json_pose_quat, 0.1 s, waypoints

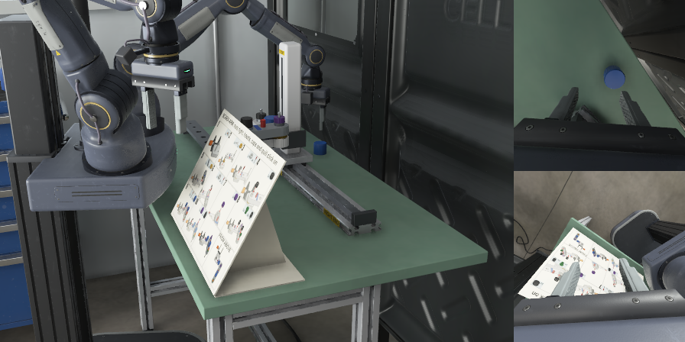R 209 -401 332, 0 0 -100, -84 54 0, 60. L 576 387 95, 0 0 -100, 89 -45 0, 64. Base. Camera 346 -1575 664, 3 94 -34, 100 -3 -2
{"right": {"position": [0.209, -0.401, 0.332], "rotation": [0.001, -0.481, 0.877, 0.001], "gripper": 0.060}, "left": {"position": [0.576, 0.387, 0.095], "rotation": [0.001, 0.852, 0.524, -0.001], "gripper": 0.064}, "base": [0.000, 0.000, 0.000]}

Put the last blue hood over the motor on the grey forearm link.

{"right": {"position": [0.208, -0.401, 0.333], "rotation": [-0.002, -0.481, 0.877, 0.002]}, "left": {"position": [0.603, 0.383, 0.078], "rotation": [0.003, 0.853, 0.522, 0.000]}}
